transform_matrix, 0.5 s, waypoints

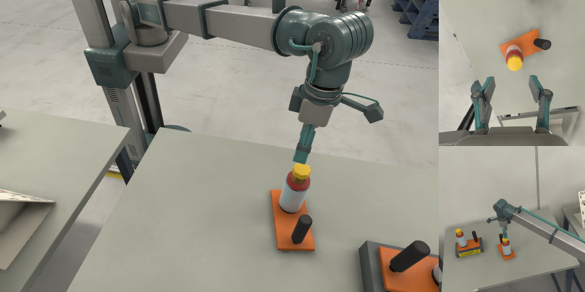R 689 -638 234, 0 0 -100, -16 -99 0, 66. Camera 603 -1052 644, -16 66 -73, 97 22 0
matrix: 0.987 -0.164 0.000 0.689 -0.164 -0.987 -0.003 -0.638 0.001 0.003 -1.000 0.234; gripper: 0.066

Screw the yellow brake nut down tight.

matrix: 0.987 -0.163 -0.002 0.665 -0.163 -0.987 -0.001 -0.614 -0.001 0.001 -1.000 0.275; gripper: 0.070
